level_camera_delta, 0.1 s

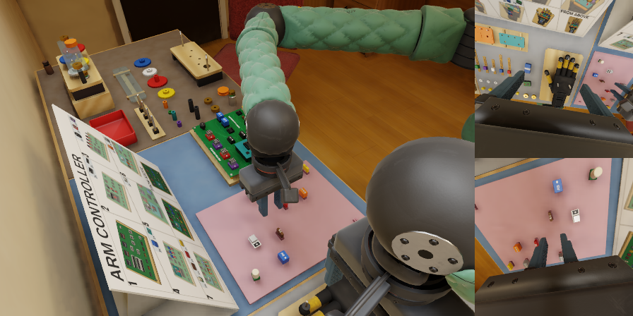R 35 566 423, 0 100 0, -87 0 -49, 26. L 120 395 136, 0 100 0, -46 0 89, 110. Camera 628, -4 71 71, 100 6 0

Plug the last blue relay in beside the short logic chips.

R510509449500500500500 L500500499
